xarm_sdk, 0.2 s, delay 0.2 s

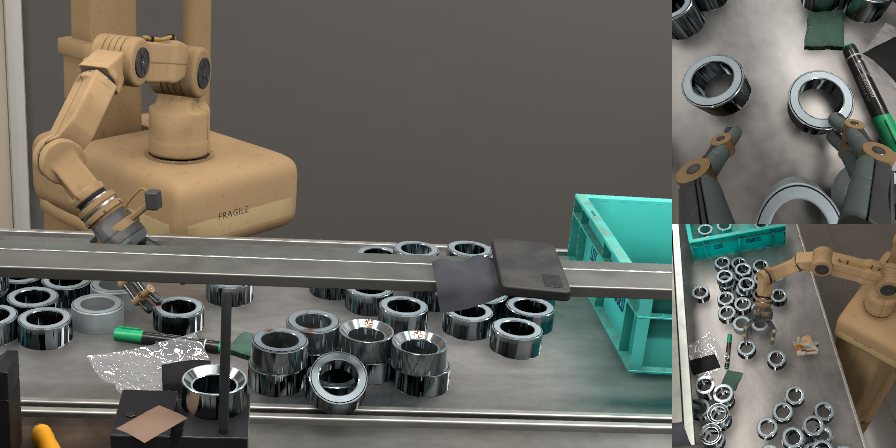R 390 -300 33, 65 29 -71, 42 -91 2, 80, tips 0 -47 122, 10 47 123, -10 47 123. Camera 1461 -1183 634, -62 71 -34, 74 67 6
arm.set_servo_cartesian([389.9, -300.3, 32.8, 178.4, -45.1, 26.2])
arm.set_gripper_position(642)
arm.move_thumb(0.0, -47.5, 122.4)
arm.move_index(9.7, 46.5, 122.8)
arm.move_middle(-9.7, 47.2, 123.3)

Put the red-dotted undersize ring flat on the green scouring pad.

arm.set_servo_cartesian([391.2, -300.3, 56.9, 180.1, -45.2, 24.2])
arm.set_gripper_position(647)
arm.move_thumb(0.0, -47.7, 122.4)
arm.move_index(9.7, 47.0, 123.4)
arm.move_middle(-9.7, 47.0, 123.4)
